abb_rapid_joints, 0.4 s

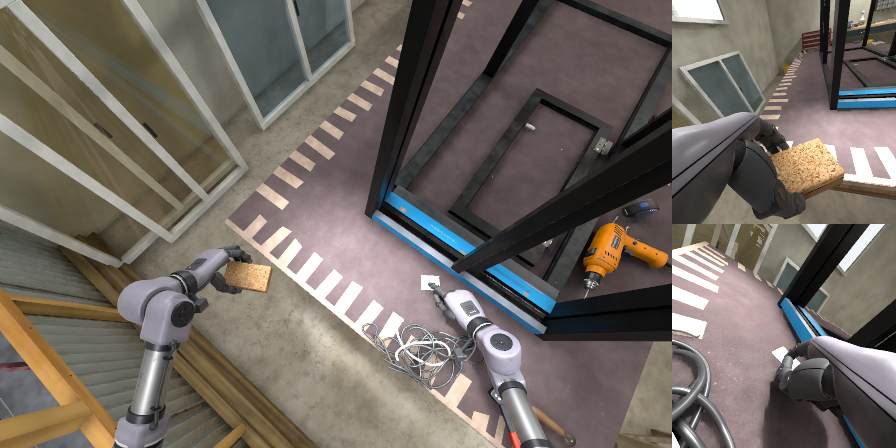R joints -26 22 75 -84 20 95, 311 -316 -2, 15 8 -99, 94 30 17, 0, tips 33 78 95, 27 111 121, 5 40 64, -11 38 58, -27 36 54. L joints -19 19 124 40 -65 7, 370 231 175, -7 -41 -91, -99 17 0, 57, tips 15 -10 124, 24 -82 125, 5 -82 125, -14 -83 121, -34 -76 110. Torso joints 521. Base. Camera 216 -1 908, 36 0 -93, -1 -100 0
T_ROB_R: MoveAbsJ [-25.6,22.0,75.2,-84.3,20.2,94.6], vmax, fine, tool0;
T_ROB_R: g_MoveTo 0.0;
T_ROB_R: Set_thumb [33.1,78.1,95.0];
T_ROB_R: Set_index [26.6,111.2,121.3];
T_ROB_R: Set_middle [5.0,40.3,63.9];
T_ROB_R: Set_ring [-11.3,37.8,58.4];
T_ROB_R: Set_little [-26.8,36.0,54.1];
T_ROB_L: MoveAbsJ [-18.8,18.9,123.7,39.6,-64.9,6.8], vmax, fine, tool0;
T_ROB_L: g_MoveTo 57.1;
T_ROB_L: Set_thumb [15.2,-10.0,124.5];
T_ROB_L: Set_index [23.7,-81.8,125.3];
T_ROB_L: Set_middle [5.0,-82.3,125.5];
T_ROB_L: Set_ring [-14.0,-82.5,121.4];
T_ROB_L: Set_little [-34.2,-76.2,109.6];
Set_torso [520.8];
Set_base [0.0,0.0,0.0];

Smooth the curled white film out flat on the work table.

T_ROB_R: MoveAbsJ [-23.8,20.6,74.8,-88.7,21.3,96.2], vmax, fine, tool0;
T_ROB_R: Set_thumb [33.5,78.9,94.7];
T_ROB_R: Set_index [26.6,110.3,121.3];
T_ROB_R: Set_middle [5.0,40.0,63.5];
T_ROB_R: Set_ring [-11.0,37.8,58.3];
T_ROB_R: Set_little [-26.5,36.1,54.0];
T_ROB_L: MoveAbsJ [-18.8,19.0,123.7,39.7,-64.8,6.9], vmax, fine, tool0;
T_ROB_L: g_MoveTo 42.1;
T_ROB_L: Set_thumb [16.5,-28.0,122.5];
T_ROB_L: Set_index [24.7,-70.8,124.3];
T_ROB_L: Set_middle [5.0,-77.4,124.5];
T_ROB_L: Set_ring [-16.0,-80.5,120.8];
T_ROB_L: Set_little [-34.5,-75.9,109.6];
